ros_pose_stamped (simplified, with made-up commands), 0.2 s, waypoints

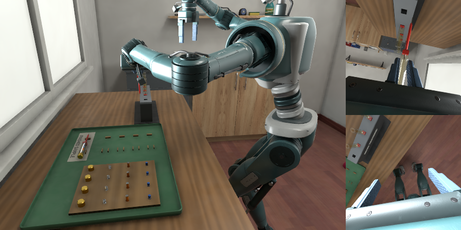R 417 -3 331, 0 0 -100, 0 -100 0, 110. L 489 275 226, 53 -69 -50, 79 61 0, 17. Base. Camera -187 1048 442, 51 -77 -38, -84 -55 0
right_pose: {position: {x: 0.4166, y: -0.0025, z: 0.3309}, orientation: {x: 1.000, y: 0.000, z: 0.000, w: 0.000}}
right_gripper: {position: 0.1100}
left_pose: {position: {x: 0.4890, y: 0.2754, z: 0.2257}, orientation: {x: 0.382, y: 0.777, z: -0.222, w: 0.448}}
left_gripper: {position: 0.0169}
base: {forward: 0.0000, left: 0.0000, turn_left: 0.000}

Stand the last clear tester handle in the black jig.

left_pose: {position: {x: 0.4887, y: 0.2749, z: 0.2257}, orientation: {x: 0.382, y: 0.777, z: -0.222, w: 0.448}}
left_gripper: {position: 0.0000}
